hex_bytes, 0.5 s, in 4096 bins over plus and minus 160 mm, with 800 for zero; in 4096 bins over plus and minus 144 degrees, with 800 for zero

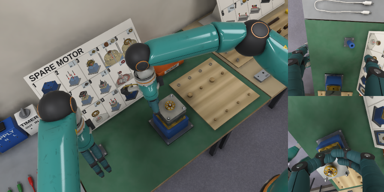R -35 651 401, 10 99 -1, -22 4 97, 0, tips 0 -9 130, 12 -1 126, -12 10 132. L -217 606 237, 0 100 0, -57 0 82, 126, tips 0 76 146, 12 -74 147, -12 -74 147. Base. Camera 778, -9 82 56, 99 11 0

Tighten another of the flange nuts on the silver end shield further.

7FE80E8017FE801858FFF80081680D8007E87F88007F780D80080080080080080000B800800800800800800800800800800800800
